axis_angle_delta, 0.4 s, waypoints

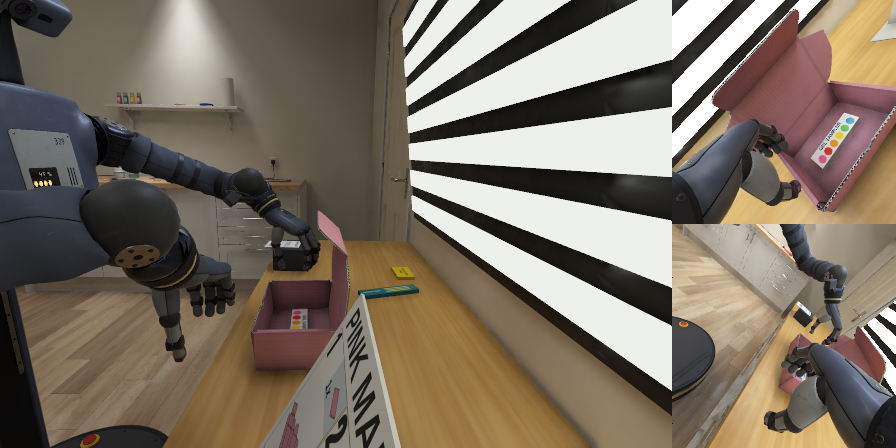R 463 -216 141, -1 16 -99, -6 99 16, 69, tips 15 5 124, 21 88 125, 4 88 125, -12 89 121, -28 91 109. L 565 93 122, 9 -3 -100, -95 31 -10, 50, tips 15 -14 124, 21 -79 126, 4 -80 126, -12 -80 122, -27 -82 109. Base. Camera 653 -605 376, 1 98 -22, 100 -1 2

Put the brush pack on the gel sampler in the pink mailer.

right position: 0.0 0.0 0.0; rotation: -0.98 -0.17 0.09 0.1; gripper: 6.9; thumb: 0.0 0.0 0.1; middle: 0.0 0.0 0.0; ring: 0.0 0.0 0.0; little: 0.0 0.0 0.0
left position: -0.4 11.3 0.3; rotation: 0.02 0.02 -1.00 27.9; gripper: 5.0; thumb: 0.0 0.1 0.0; index: 0.0 -0.1 0.0; middle: 0.0 0.0 0.0; ring: 0.0 0.0 0.0
base: 0.0 0.0 0.0
